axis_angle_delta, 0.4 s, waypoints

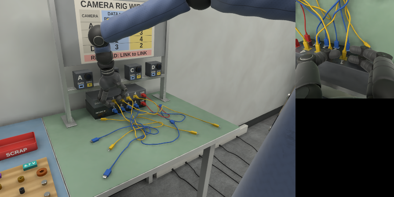R 950 -25 887, 16 -22 -96, -8 97 -23, 23, tips 0 -24 159, 15 22 160, -15 22 160. Base. Camera 63 336 1296, 78 -50 -38, -53 -85 2

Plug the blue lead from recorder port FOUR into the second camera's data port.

position: -5.9 1.1 3.4; rotation: 0.34 0.15 0.93 23.1; gripper: 2.3; thumb: 0.0 0.0 0.0; index: 0.0 0.0 0.0; middle: 0.0 0.0 0.0
